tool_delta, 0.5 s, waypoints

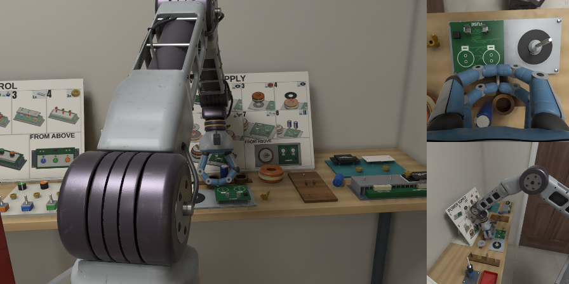R 3 462 997, 3 93 -38, -100 0 -6, 0, tips 19 -6 129, 18 4 129, -18 8 131, -18 -9 131. Base. Camera 476, -1 32 95, 100 2 0

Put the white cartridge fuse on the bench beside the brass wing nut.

R513501505501501499500t500507496i500488492m500484490r500516490 B500500500
